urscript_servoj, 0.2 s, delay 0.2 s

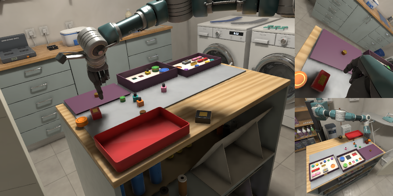R joints 91 29 -106 59 -114 89 -74, 687 -272 110, -6 4 -100, 28 -96 -5, 44, tips 15 6 125, 15 87 126, 6 43 74, -10 40 66, -21 39 60. Torso joints 726. Base. Camera 514 498 449, 0 -89 -45, -99 6 -10
servoj([1.5921, 0.5097, -1.8421, 1.0315, -1.9931, 1.5459, -1.2979])
rq_move(139)
set_thumb([0.015, 0.006, 0.125])
set_index([0.015, 0.087, 0.126])
set_middle([0.006, 0.043, 0.074])
set_ring([-0.010, 0.040, 0.066])
set_little([-0.021, 0.039, 0.060])
set_torso([0.726])
set_base([0.000, 0.000, 0.0000])

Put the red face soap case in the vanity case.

servoj([1.5070, 0.4325, -1.8243, 0.8312, -1.9886, 1.3942, -1.3986])
rq_move(137)
set_base([0.000, 0.000, 0.0003])
